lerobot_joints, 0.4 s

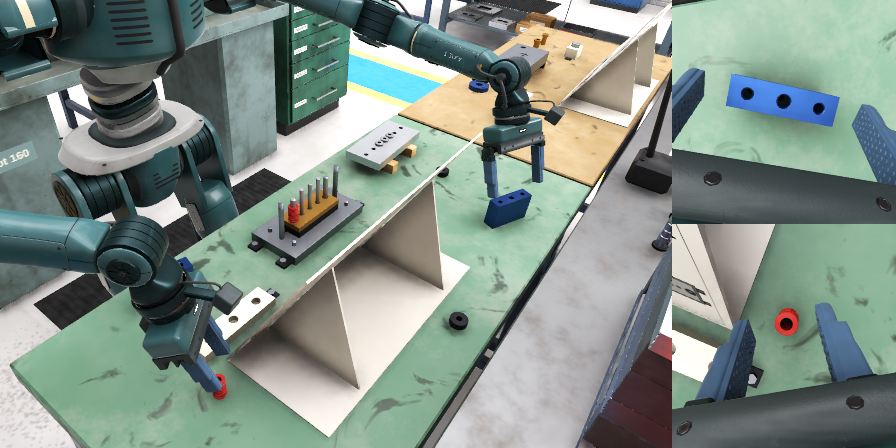R joints 53 57 -66 97 -111 65 1, 508 -281 67, 27 19 -94, 57 -82 0, 46. L joints 64 37 -57 47 -107 64 -21, 664 364 88, 38 -16 -91, -40 -92 0, 110. Torso joints 480. Base. Camera 858 -526 644, -44 64 -63, 80 60 5
{"right_j1.pos": 52.6, "right_j2.pos": 57.2, "right_j3.pos": -65.5, "right_j4.pos": 96.6, "right_j5.pos": -110.7, "right_j6.pos": 65.3, "right_j7.pos": 1.3, "right_grip.pos": 42, "left_j1.pos": 63.9, "left_j2.pos": 37.1, "left_j3.pos": -57.4, "left_j4.pos": 46.8, "left_j5.pos": -107.3, "left_j6.pos": 64.4, "left_j7.pos": -21.4, "left_grip.pos": 100, "t1.pos": 479.8, "forward.pos": 0.0, "left.pos": 0.0, "turn_left.pos": 0.0}

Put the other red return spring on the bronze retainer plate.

{"right_j1.pos": 50.6, "right_j2.pos": 56.2, "right_j3.pos": -66.3, "right_j4.pos": 94.8, "right_j5.pos": -112.2, "right_j6.pos": 62.8, "right_j7.pos": 0.9, "right_grip.pos": 42, "left_j1.pos": 63.9, "left_j2.pos": 37.1, "left_j3.pos": -57.4, "left_j4.pos": 46.8, "left_j5.pos": -107.3, "left_j6.pos": 64.4, "left_j7.pos": -21.4, "left_grip.pos": 100, "t1.pos": 479.8, "forward.pos": 0.0, "left.pos": 0.0, "turn_left.pos": 0.0}
